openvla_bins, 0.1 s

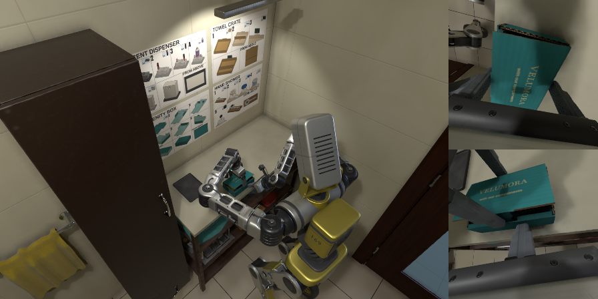R 146 201 1493, -58 22 79, 66 -45 61, 0. L 74 167 1496, 18 68 71, -68 -44 59, 97. Base. Camera 2032, 0 -72 -69

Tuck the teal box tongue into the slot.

127 128 128 128 128 128 5 128 128 128 129 127 129 218 128 128 128
